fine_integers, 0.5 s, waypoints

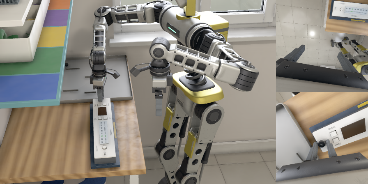R 407 -147 65, 0 -1 -100, 47 88 -1, 29. L 358 380 319, 0 0 -100, -42 -91 0, 110. Base. Camera 894 1469 1075, -33 -80 -51, -92 39 -1
40696,-14726,6477,7640,30461,-92,2875,35836,37974,31945,30652,-6814,-21,11000,0,0,0

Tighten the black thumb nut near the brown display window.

40581,-14737,6457,-8197,30381,-63,2875,35817,37983,31870,30716,-6656,71,11000,-3,1,5
